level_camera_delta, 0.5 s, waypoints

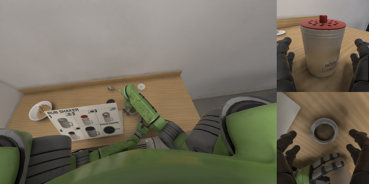R -52 723 273, -1 100 0, 67 0 74, 109, tips 18 -63 147, 18 62 147, -18 62 147, -18 -62 147. L 100 752 206, 60 9 79, 80 0 -60, 126, tips 19 74 147, 18 -74 147, -18 -74 147, -18 74 147. Base. Head -8 60. Camera 803, 0 87 50, 100 0 0

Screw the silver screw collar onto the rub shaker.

R503504500500500500501t500500500i500501500m500501500r500499500 L501500501i500500500m500501500r500500500 B500500500
